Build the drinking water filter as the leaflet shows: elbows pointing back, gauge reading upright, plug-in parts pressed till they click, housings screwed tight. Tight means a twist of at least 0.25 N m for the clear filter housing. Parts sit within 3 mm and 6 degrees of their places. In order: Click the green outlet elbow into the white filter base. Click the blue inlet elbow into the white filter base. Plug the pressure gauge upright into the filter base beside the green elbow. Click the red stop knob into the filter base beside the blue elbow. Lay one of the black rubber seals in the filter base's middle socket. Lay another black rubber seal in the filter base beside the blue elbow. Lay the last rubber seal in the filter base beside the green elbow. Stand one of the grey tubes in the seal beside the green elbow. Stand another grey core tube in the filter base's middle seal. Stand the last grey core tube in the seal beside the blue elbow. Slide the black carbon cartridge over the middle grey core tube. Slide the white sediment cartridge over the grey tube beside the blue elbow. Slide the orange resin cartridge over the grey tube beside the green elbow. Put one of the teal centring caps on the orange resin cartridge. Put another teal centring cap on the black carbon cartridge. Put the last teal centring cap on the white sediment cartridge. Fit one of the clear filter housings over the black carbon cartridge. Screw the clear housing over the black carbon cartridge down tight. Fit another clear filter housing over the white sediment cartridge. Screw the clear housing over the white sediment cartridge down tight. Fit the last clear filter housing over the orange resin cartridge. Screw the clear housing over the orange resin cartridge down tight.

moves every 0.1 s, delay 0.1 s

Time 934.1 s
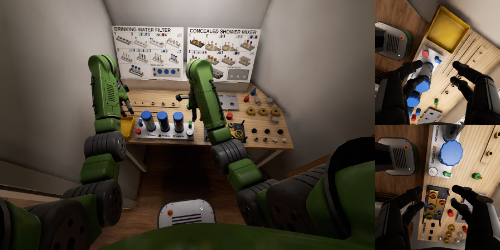C559 R508655357500600500482500598058t518463647i518537646m482537647r482462647e531621289 L420659366501600500455501589058t519537647i518463646m482463647r482536646e436612292

hold
hold
hold
hold
hold
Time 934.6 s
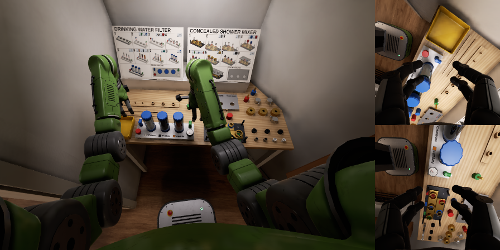C559 R508655357500600500482500598058t518463647i518537646m482537647r482462647e532621289 L420659366501600500455501589058t519537647i518463646m482463647r482536646e436612292

done
